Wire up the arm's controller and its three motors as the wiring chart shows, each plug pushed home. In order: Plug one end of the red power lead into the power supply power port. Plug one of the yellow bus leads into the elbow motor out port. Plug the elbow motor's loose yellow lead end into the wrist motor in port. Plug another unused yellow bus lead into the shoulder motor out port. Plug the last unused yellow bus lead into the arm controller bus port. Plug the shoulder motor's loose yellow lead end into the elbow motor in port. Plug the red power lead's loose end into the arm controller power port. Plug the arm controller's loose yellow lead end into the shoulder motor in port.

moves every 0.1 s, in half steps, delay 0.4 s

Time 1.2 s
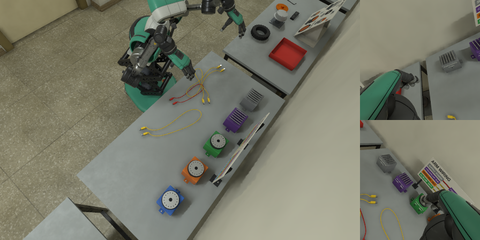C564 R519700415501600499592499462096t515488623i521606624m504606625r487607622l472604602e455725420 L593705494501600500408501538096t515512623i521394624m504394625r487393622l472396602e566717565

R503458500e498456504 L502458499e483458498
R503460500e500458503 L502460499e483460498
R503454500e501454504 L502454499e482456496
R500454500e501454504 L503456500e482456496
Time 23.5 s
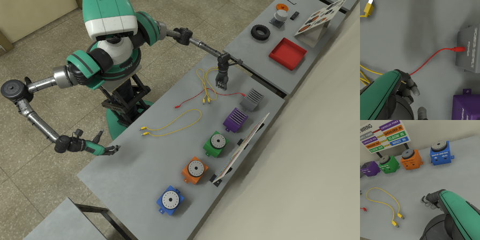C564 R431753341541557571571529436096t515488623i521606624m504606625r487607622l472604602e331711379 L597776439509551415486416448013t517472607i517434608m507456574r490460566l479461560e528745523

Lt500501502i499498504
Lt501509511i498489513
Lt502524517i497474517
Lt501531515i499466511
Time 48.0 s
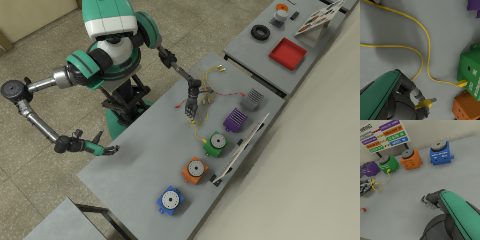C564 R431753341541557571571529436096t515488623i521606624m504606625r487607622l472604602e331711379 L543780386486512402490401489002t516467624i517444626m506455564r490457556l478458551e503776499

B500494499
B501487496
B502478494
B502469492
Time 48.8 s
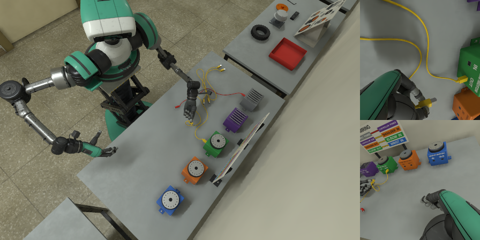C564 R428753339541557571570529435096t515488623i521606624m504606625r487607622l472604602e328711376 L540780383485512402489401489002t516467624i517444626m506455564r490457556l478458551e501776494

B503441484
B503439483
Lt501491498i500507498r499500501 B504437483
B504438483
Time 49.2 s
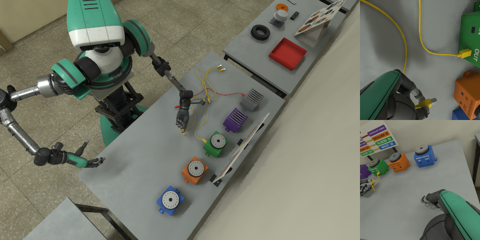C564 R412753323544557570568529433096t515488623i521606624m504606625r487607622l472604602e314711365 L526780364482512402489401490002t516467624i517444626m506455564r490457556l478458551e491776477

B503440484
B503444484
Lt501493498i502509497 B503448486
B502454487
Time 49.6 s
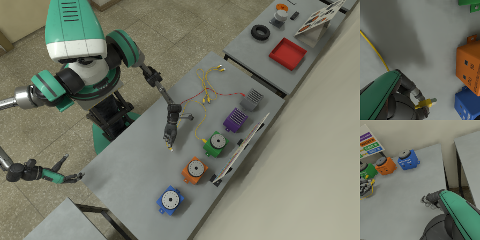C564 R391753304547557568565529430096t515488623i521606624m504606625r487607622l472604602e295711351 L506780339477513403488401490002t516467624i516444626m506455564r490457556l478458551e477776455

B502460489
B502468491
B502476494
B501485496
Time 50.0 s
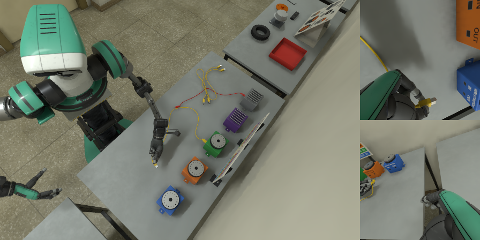C564 R370754287550556565562529427096t515488623i521606624m504606625r487607622l472604602e277711338 L487780317473513405488401490002t516466624i516443626m506455564r489457557l478458551e463776434

hold
hold
hold
hold
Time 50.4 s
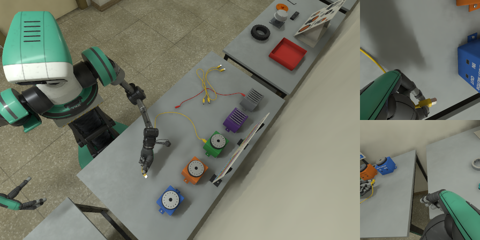C564 R357754277552556564560529426096t515488623i521606624m504606625r487607622l472604602e265711331 L475780304471513405488401490002t516466624i517444626m506455564r489457557l478458551e454776422

hold
hold
hold
hold
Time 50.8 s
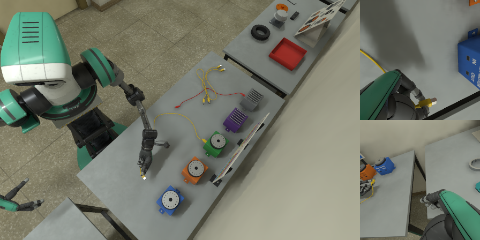C564 R356753277552557564560529425096t515488623i521606624m504606625r487607622l472604602e264711330 L474780303470513405488401491002t516466624i517444626m506455564r489457557l478458551e453776421

L528506494498494504500
L555514483498488507500
L578524473496484508500
L582528469495484509500t501490497i501510497r500500499
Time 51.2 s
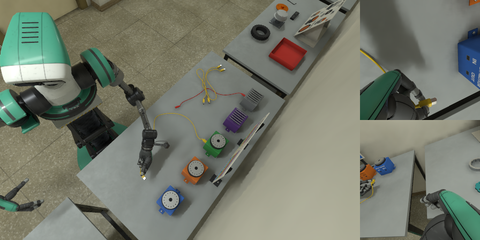C564 R356753277552557564560529425096t515488623i521606624m504606625r487607622l472604602e264711330 L474780303470513405488401491002t516466624i517444626m506455564r489457557l478458551e453776421

L573532467495484509500t501489496i501512496m500500499
L560532467496484508500t501487496i502514495
L544530469498488504500t501486495i502515494
L533524474t501484494i503517493
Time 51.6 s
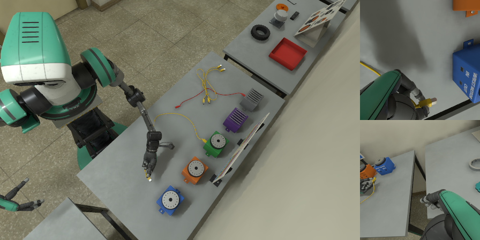C564 R356753277552557564560529425096t515488623i521606624m504606625r487607622l472604602e264711330 L483783300476510403492401492002t516466624i517444626m506455564r489457557l478458551e454775417

L518514484500496500500t501483494i503517493
hold
Lt501488496i502512496
L498498501500500500500t501492498i501507498
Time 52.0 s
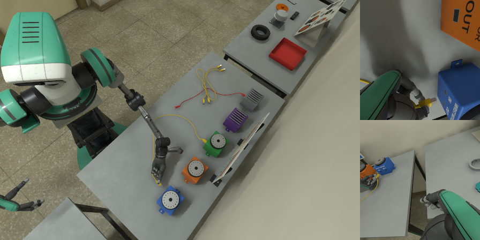C564 R356753277552557564560529425096t515488623i521606624m504606625r487607622l472604602e264711330 L496788294484506401498400494001t516466624i516444626m506455563r490457556l478458551e456772409

hold
L500500500500498500500t501491497i502510496
L502500499500494503500
L505500496500494503500
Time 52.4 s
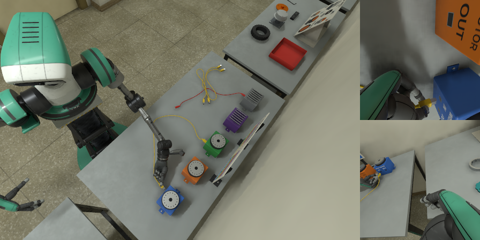C564 R356753277552557564560529425096t515488623i521606624m504606625r487607622l472604602e264711330 L499791292486506401498400494001t516466624i516444626m506455563r490457556l478458551e456772407

L506498495t500490497i501510497
L508498494
L510498493
L514500489
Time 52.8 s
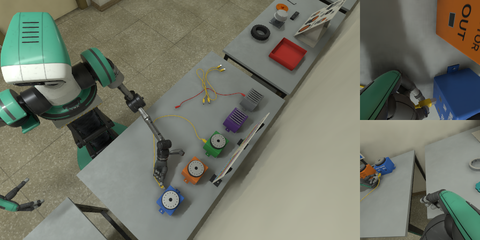C564 R356753277552557564560529425096t515488623i521606624m504606625r487607622l472604602e264711330 L499791291488506401499400494002t516466624i516444626m506455563r490457556l478458551e456772407

L517498487
L516498488
L510496493t502488496i502513495
Lt503486496i503515494
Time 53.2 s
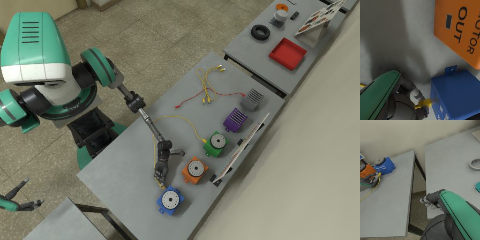C564 R356753277552557564560529425096t515488623i521606624m504606625r487607622l472604602e264711330 L501791290489505401500400495002t516466624i516444626m506455563r490457556l478458551e456771405

Lt504485495i503517493
Lt504483494i504519492
L505498496t504478491i504524489
L508496494500498503500t505476490i504527487
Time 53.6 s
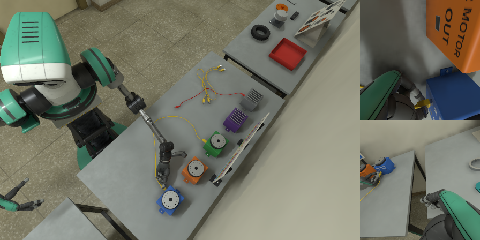C564 R356753277552557564560529425096t515488623i521606624m504606625r487607622l472604602e264711330 L503791289489506401500400494001t514465624i516443626m506455563r490457556l478458551e457769403

L511494489t504476490i500528486
L512494486502500503500
L512494486t507476490i505527487
L512494486501498502500t508476490
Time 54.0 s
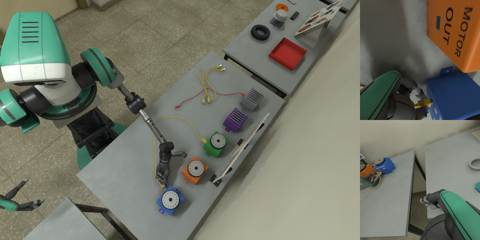C564 R356753277552557564560529425096t515488623i521606624m504606625r487607622l472604602e264711330 L502791289489506401500400494000t516464623i521444626m506455563r490457556l478458551e457769403

L510494487
hold
hold
hold
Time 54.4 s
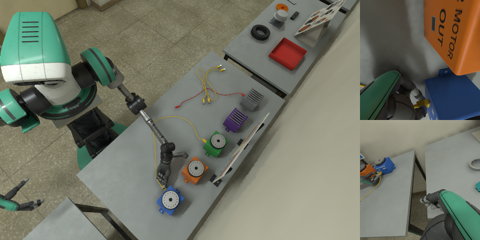C564 R356753277552557564560529425096t515488623i521606624m504606625r487607622l472604602e264711330 L504791288489507401502400493000t513464623i516443626m506455563r490457556l478458551e458768401

L501494494t507482493i504521491
L496494498t502494499i501507498
L496496498t500501500i500499500
L497496502t499501500
L504494522t500502500i500499500
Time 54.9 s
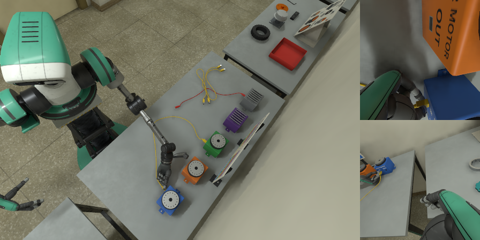C564 R356753277552557564560529425096t515488623i521606624m504606625r487607622l472604602e264711330 L504790287489508401503400492000t512464623i516443626m506455563r490457556l478458551e459767400

L510492545t500503500i500499500
L511478567t500506500i499495499m500500502r500501501l500501501
L504462575t501508501i499492499m500499504r500501504l500500503e509512564
L494450565t502505501i500493499m500501504l500501504e508508560
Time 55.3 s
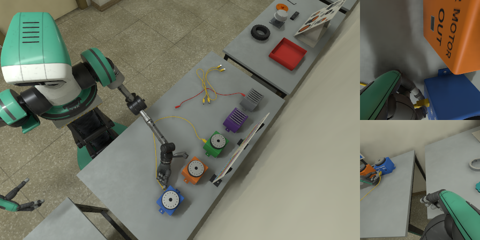C564 R357753277552557564560529425096t515488623i521606624m504606625r487607622l472604602e264711330 L504790287490507401503400493002t513465623i516441626m506455563r490457556l478458551e458768401

L486450551t502503501i500497500m500502507r500501507l501503504
L486466528m500501504l501502505
Lm500499504r500501505l501500503
Lm500500502r500500502l500500503
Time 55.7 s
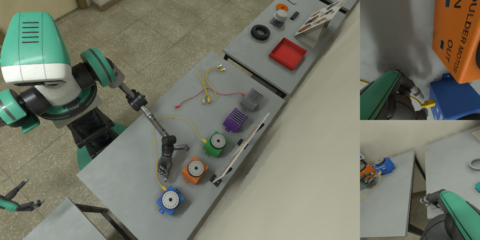C564 R356753277552557564560529425096t515488623i521606624m504606625r487607622l472604602e264711330 L505786299490507401503400492010t513470623i515436626m507455565r490458557l478459552e459771411

Lm500500502r500500502
Lm500500502r500500501
Ll501500501 B500502500
Lm500500502 B498510500
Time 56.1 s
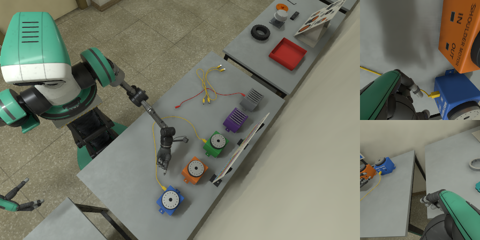C564 R356753277552557564560529425096t515488623i521606624m504606625r487607622l472604602e264711330 L503779306490507401503400492014t515473624i515433626m507456570r490459564l478461558e459772417

B496522501
B495533502
B494542502
B492550502
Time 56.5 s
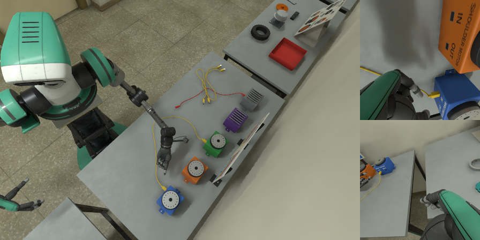C564 R356753277552557564560529425096t515488623i521606624m504606625r487607622l472604602e264711330 L503779306490507401503400493014t515473624i515433626m507456573r490460566l478461559e459772417

B491554502
B491555503
B491553502
B492549502
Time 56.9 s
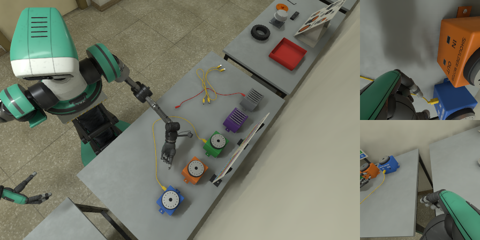C564 R364753286552556564560529426096t515488623i521606624m504606625r487607622l472604602e272711339 L511779315490507401503400493014t515473624i515433626m507456574r490460566l479461560e467772427

B493541502
B495532502
B497520501
B499509500
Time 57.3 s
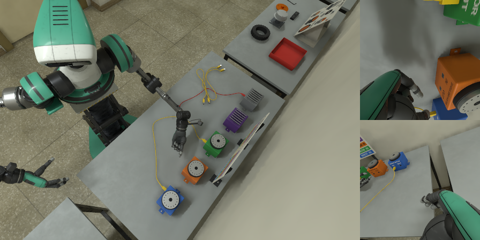C564 R380753303551557564561529426096t515488623i521606624m504606625r487607622l472604602e287711355 L526779334491507401503400493014t515473624i515433626m507456574r490460566l479461560e481772444

hold
hold
hold
hold
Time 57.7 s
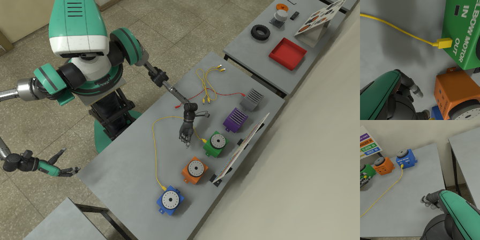C564 R389753314551557565561529426096t515488623i521606624m504606625r487607622l472604602e296711365 L535779345491507401503400493014t515473624i515433626m507456574r490460566l479461560e489772455

hold
hold
hold
L509496528510492493500t501501500
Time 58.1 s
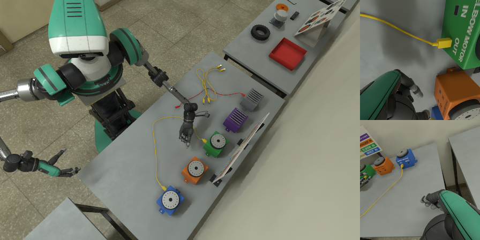C564 R389754314551556565561529426096t515488623i521606624m504606625r487607622l472604602e296711366 L535779345491507401503400493014t515473624i515433626m507456574r490460566l479461560e490772456

L522492561516484485500
L534490590521480481500t500501500
L536490599522480483500
L538488605525480483500
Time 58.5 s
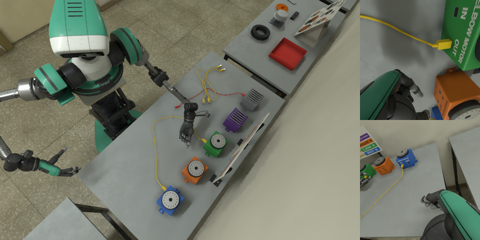C564 R389753314551557565561529426096t515488623i521606624m504606625r487607622l472604602e296711366 L535779345491507401503400493014t515473624i515433626m507456574r490460566l479461560e490772456

L538488605526480485500
L539490604525480486500
L539490604526480488500e510476563
L538490605526480488500
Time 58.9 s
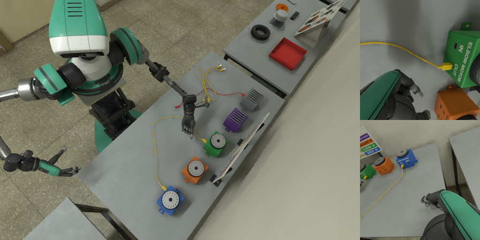C564 R389753314551557565561529426096t515488623i521606624m504606625r487607622l472604602e296711366 L540778358503518402495402482015t515474624i515433626m507456574r490460566l479461560e491771467

L539490606527480489500
L539494606527480489500
L538492605528478491500
L539494604528478491500e505470546
